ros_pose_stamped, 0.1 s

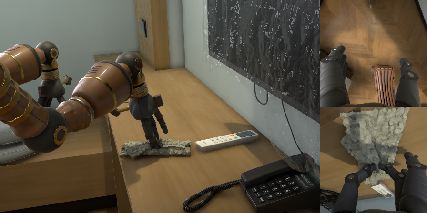R 674 -197 30, 13 -20 -97, 88 48 2, 2, tips 0 -3 144, 23 78 145, 0 16 146, -23 78 145. L 699 237 26, 0 0 -100, 0 -100 0, 126, tips 0 76 145, 23 -74 147, 0 -74 147, -23 -74 147. Camera -264 -887 516, 78 55 -31, 56 -83 -7
right_pose: {position: {x: 0.6737, y: -0.1972, z: 0.0297}, orientation: {x: 0.506, y: 0.854, z: -0.052, w: 0.109}}
right_gripper: {position: 0.0017}
right_thumb: {thumb_x: 0.0000, thumb_y: -0.0033, thumb_z: 0.1445}
right_index: {index_x: 0.0230, index_y: 0.0779, index_z: 0.1453}
right_middle: {middle_x: 0.0000, middle_y: 0.0161, middle_z: 0.1458}
right_ring: {ring_x: -0.0230, ring_y: 0.0777, ring_z: 0.1452}
left_pose: {position: {x: 0.6994, y: 0.2365, z: 0.0264}, orientation: {x: -1.000, y: 0.000, z: 0.000, w: 0.000}}
left_gripper: {position: 0.1261}
left_thumb: {thumb_x: 0.0000, thumb_y: 0.0758, thumb_z: 0.1449}
left_index: {index_x: 0.0230, index_y: -0.0741, index_z: 0.1465}
left_middle: {middle_x: 0.0000, middle_y: -0.0741, middle_z: 0.1465}
left_ring: {ring_x: -0.0230, ring_y: -0.0741, ring_z: 0.1465}

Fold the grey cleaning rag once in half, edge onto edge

right_pose: {position: {x: 0.6733, y: -0.1967, z: 0.0298}, orientation: {x: 0.506, y: 0.854, z: -0.052, w: 0.109}}
right_gripper: {position: 0.0171}
right_thumb: {thumb_x: 0.0000, thumb_y: -0.0273, thumb_z: 0.1455}
right_index: {index_x: 0.0230, index_y: 0.0959, index_z: 0.1343}
right_middle: {middle_x: 0.0000, middle_y: 0.0301, middle_z: 0.1458}
right_ring: {ring_x: -0.0230, ring_y: 0.0917, ring_z: 0.1372}
left_pose: {position: {x: 0.6993, y: 0.2366, z: 0.0263}, orientation: {x: -1.000, y: 0.000, z: 0.000, w: 0.000}}
